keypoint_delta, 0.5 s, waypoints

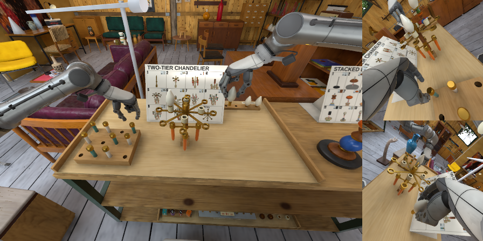R 200 286 470, 0 100 1, -98 0 22, 26, tips 15 29 134, 26 72 136, 7 70 135, -12 47 60. L -222 398 453, 0 100 0, -98 0 -22, 21, tips 14 -25 135, 16 -78 136, 7 -47 80, -11 -44 71. Base. Camera 1336, 0 67 74, 100 0 0

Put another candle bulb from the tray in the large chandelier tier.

R344433407486500517515501479t501521494i498488497m500492497r500500500 L500500500t500500500i500500500m500500499r500500500 B500500500
